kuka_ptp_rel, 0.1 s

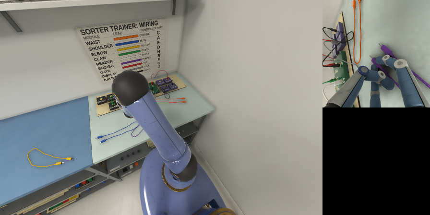R joints -29 31 -13 126 -71 43 -34, 486 -58 14, 31 -67 -67, -28 61 -74, 18, tips 0 27 100, 11 1 143, -11 1 144. Torso joints 454. Base. Camera 9 117 654, 57 -28 -77, -44 -90 0

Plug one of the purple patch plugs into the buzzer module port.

GRIP(2.8)
SET_index({index_x 0.1, index_y 1.1, index_z 0.7})
